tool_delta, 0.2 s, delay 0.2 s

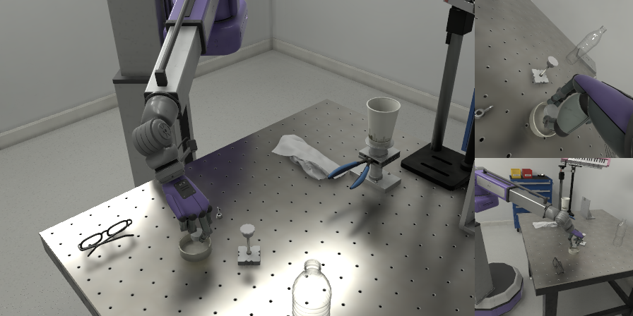R -124 752 860, 0 100 0, 66 0 -75, 23, tips 15 25 122, 23 61 123, 7 65 123, -8 28 64, -17 31 56. Camera 805, -3 55 84, 100 5 0

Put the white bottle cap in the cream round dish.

R500497515500500500485t502521493i499491498m499488495r500500498l501500502
